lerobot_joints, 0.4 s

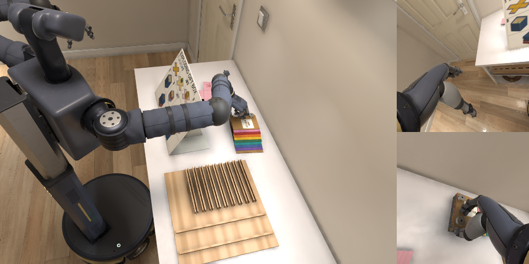R joints 93 36 -115 76 61 -77 110, 654 -327 59, 0 0 -100, 50 -87 0, 40, tips 15 19 125, 24 74 126, 6 74 126, -10 40 63, -21 39 58. L joints 61 124 -41 142 101 -59 30, 317 374 282, 0 0 -100, -100 0 0, 96, tips 15 12 123, 21 -106 124, 4 -106 125, -13 -107 122, -28 -104 102. Torso joints 661. Base. Camera -168 -729 1002, 50 38 -78, 66 -75 6
{"right_j1.pos": 93.1, "right_j2.pos": 35.9, "right_j3.pos": -115.4, "right_j4.pos": 75.7, "right_j5.pos": 61.1, "right_j6.pos": -76.9, "right_j7.pos": 109.7, "right_grip.pos": 42, "right_thumb_x.pos": 14.6, "right_thumb_y.pos": 18.9, "right_thumb_z.pos": 124.7, "right_index_x.pos": 24.0, "right_index_y.pos": 74.3, "right_index_z.pos": 125.8, "right_middle_x.pos": 6.4, "right_middle_y.pos": 74.4, "right_middle_z.pos": 125.5, "right_ring_x.pos": -9.9, "right_ring_y.pos": 40.1, "right_ring_z.pos": 63.1, "right_little_x.pos": -21.4, "right_little_y.pos": 38.8, "right_little_z.pos": 57.8, "left_j1.pos": 61.0, "left_j2.pos": 124.0, "left_j3.pos": -41.1, "left_j4.pos": 142.1, "left_j5.pos": 101.0, "left_j6.pos": -58.6, "left_j7.pos": 30.1, "left_grip.pos": 100, "left_thumb_x.pos": 15.0, "left_thumb_y.pos": 12.0, "left_thumb_z.pos": 123.1, "left_index_x.pos": 21.1, "left_index_y.pos": -105.6, "left_index_z.pos": 124.2, "left_middle_x.pos": 4.0, "left_middle_y.pos": -106.2, "left_middle_z.pos": 125.3, "left_ring_x.pos": -12.6, "left_ring_y.pos": -106.9, "left_ring_z.pos": 121.5, "left_little_x.pos": -28.1, "left_little_y.pos": -104.4, "left_little_z.pos": 102.2, "t1.pos": 661.2, "forward.pos": 0.0, "left.pos": 0.0, "turn_left.pos": 0.0}

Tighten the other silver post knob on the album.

{"right_j1.pos": 93.6, "right_j2.pos": 39.3, "right_j3.pos": -116.4, "right_j4.pos": 79.7, "right_j5.pos": 57.8, "right_j6.pos": -69.7, "right_j7.pos": 101.8, "right_grip.pos": 42, "right_thumb_x.pos": 14.7, "right_thumb_y.pos": 18.9, "right_thumb_z.pos": 124.8, "right_index_x.pos": 23.9, "right_index_y.pos": 75.0, "right_index_z.pos": 125.8, "right_middle_x.pos": 6.4, "right_middle_y.pos": 74.3, "right_middle_z.pos": 125.5, "right_ring_x.pos": -9.9, "right_ring_y.pos": 40.1, "right_ring_z.pos": 66.2, "right_little_x.pos": -21.4, "right_little_y.pos": 39.2, "right_little_z.pos": 59.5, "left_j1.pos": 60.9, "left_j2.pos": 124.1, "left_j3.pos": -41.8, "left_j4.pos": 142.4, "left_j5.pos": 100.3, "left_j6.pos": -58.0, "left_j7.pos": 30.4, "left_grip.pos": 100, "left_thumb_x.pos": 15.0, "left_thumb_y.pos": 12.0, "left_thumb_z.pos": 123.1, "left_index_x.pos": 21.1, "left_index_y.pos": -105.6, "left_index_z.pos": 124.2, "left_middle_x.pos": 4.0, "left_middle_y.pos": -106.2, "left_middle_z.pos": 125.3, "left_ring_x.pos": -12.6, "left_ring_y.pos": -106.9, "left_ring_z.pos": 121.5, "left_little_x.pos": -28.2, "left_little_y.pos": -104.4, "left_little_z.pos": 102.2, "t1.pos": 664.7, "forward.pos": 0.1, "left.pos": 0.0, "turn_left.pos": 0.0}
